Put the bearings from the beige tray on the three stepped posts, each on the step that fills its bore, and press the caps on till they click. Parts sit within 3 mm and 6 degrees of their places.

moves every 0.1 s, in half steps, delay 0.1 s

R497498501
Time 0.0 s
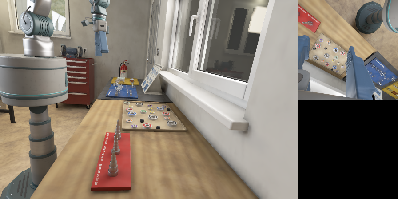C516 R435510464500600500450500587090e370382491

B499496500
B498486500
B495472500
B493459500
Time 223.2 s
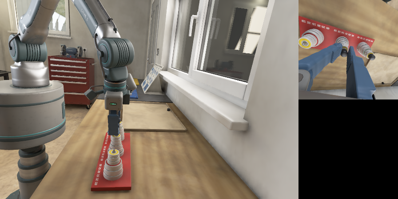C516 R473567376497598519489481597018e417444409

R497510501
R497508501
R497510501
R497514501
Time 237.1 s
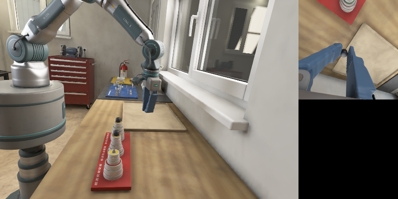C516 R499561412497599510466490593018e427442430

R460492398500514500500
R462494399500514500500
R462496399500514500500
R460496398499514502500
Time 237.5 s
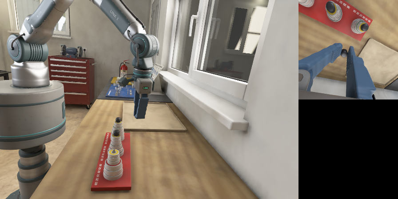C516 R491560390498599511476489596018e422442419

R460498398499512502500
R462498399500512500500
R461498401498512499500
R462500404498508499500
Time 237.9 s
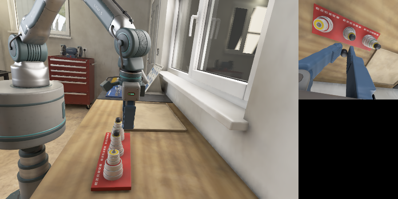C516 R483560368498599512485488598018e418446407

R468510418
R474518437500502500500
R484522465
R491518486
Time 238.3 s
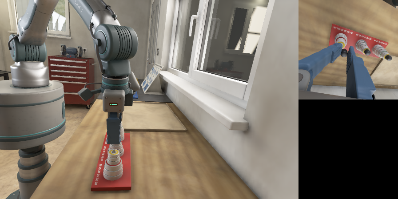C516 R477563352499599512488488599018e417451399

R496510498497500501500
hold
hold
hold
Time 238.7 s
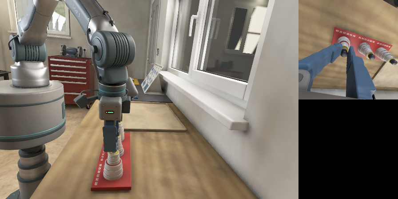C516 R476565351498599511488489599018e417452399

hold
hold
hold
R498496504
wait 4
R496498500504500500500
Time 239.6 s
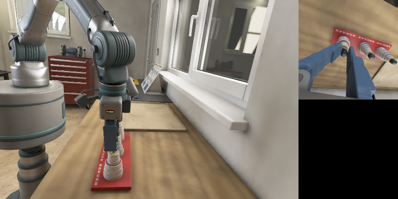C516 R476565351498599511488489599018e417452399

R496500500507500499500
R496506500505500498500
R497508501
R497508501
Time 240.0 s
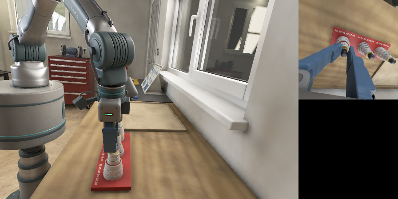C516 R476566351499599515488485598018e417454397

R497508501
R497510501
R497510501
R497512501
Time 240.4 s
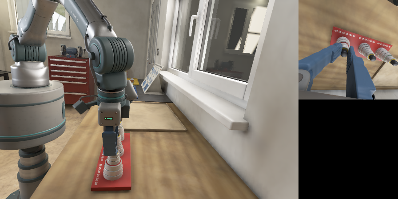C516 R476568351499599515488485598018e418455397

R498498499500500500500
hold
hold
hold
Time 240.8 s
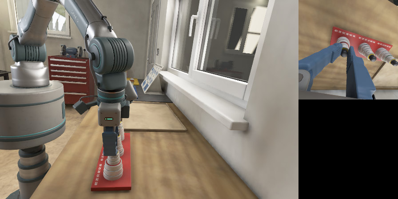C516 R476568351499599514488486598018e418455397

hold
hold
R497496501
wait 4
R497498501500500500540
R497498501500500500540
R497496501500500500540
R498496499500500500540
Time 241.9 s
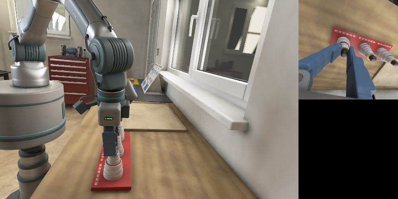C516 R476568351499599514488486598037e418454397

R498496499500500500540
hold
hold
hold
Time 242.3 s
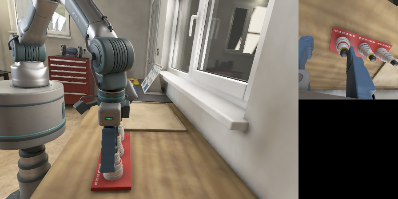C516 R476568351499599514488486598090e418455397

R498488499
R496474498
R494448499
R488420505502500501500
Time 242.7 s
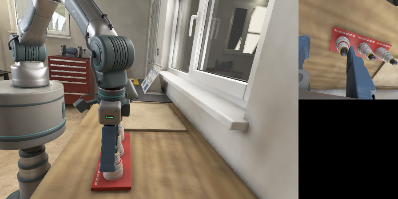C516 R476565351499599514488486598090e416452398

R481412515
R475422523
R475442523
R481460515
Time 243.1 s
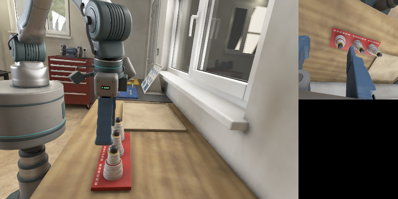C516 R472548354499599515488485598090e410441404

R487478507
R494490504
R496496503
hold
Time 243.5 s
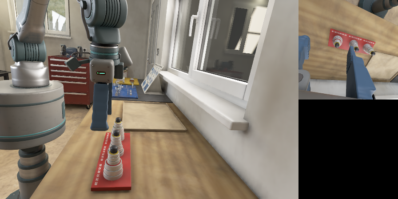C516 R470545356498599515488485598090e409440405

hold
hold
hold
hold
